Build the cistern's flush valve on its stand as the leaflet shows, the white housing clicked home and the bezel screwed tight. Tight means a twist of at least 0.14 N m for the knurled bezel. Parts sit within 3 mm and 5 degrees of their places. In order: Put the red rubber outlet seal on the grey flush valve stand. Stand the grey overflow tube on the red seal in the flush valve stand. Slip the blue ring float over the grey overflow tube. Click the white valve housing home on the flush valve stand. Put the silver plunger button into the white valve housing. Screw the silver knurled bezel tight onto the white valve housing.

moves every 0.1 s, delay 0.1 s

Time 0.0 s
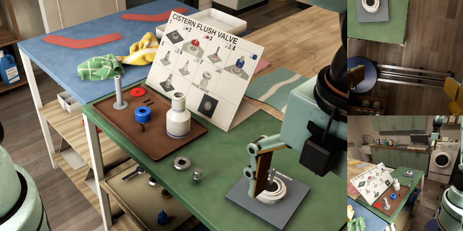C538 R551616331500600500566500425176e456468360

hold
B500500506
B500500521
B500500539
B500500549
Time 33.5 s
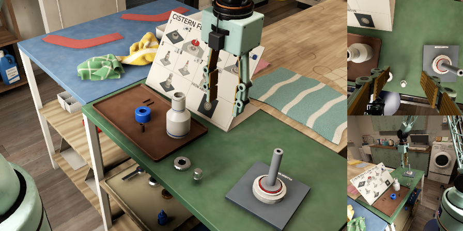C538 R532637446502600500569499428078e454469411

R457501539
R458502540
R458504540
R458508539
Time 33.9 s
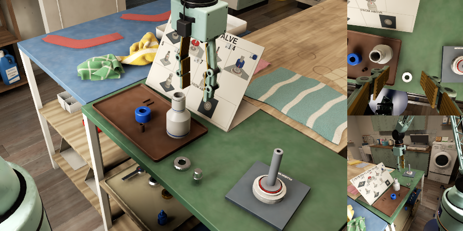C538 R514637462502600499569498428078e445467417

R458511539
R459514539
R459517538
R460523536
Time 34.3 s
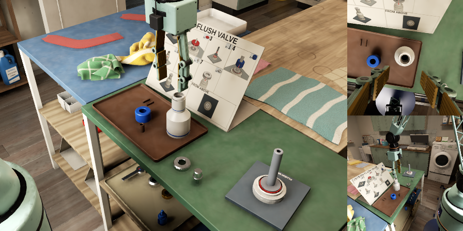C538 R496640478502600499569498428078e438467425

R463528535
R467535531
R471542526
R478546520
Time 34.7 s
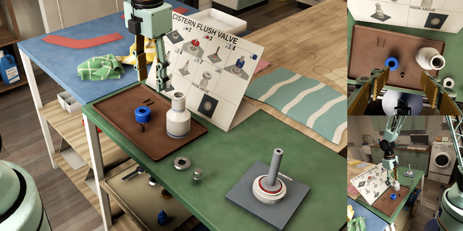C538 R481651492501600499569498428078e437471438

R485547514502500502500
R491540508
R495528504
R498515501
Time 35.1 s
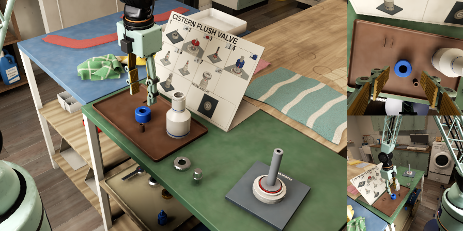C538 R474670498500600499569499428078e443480454

hold
hold
R500500500
hold
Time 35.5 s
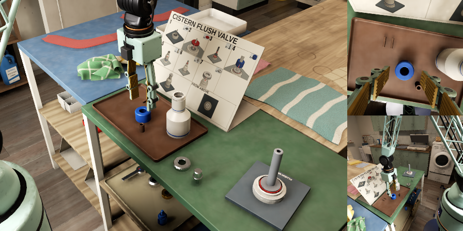C538 R473674498499600500569501428078e445482456

hold
R499506500
R499514501
R500523501
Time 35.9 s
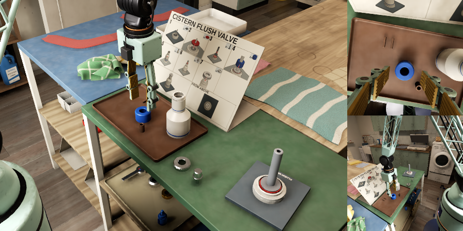C538 R473674498499600501569501428078e445483457

R500527500
R500524500
R499516500
R499507500
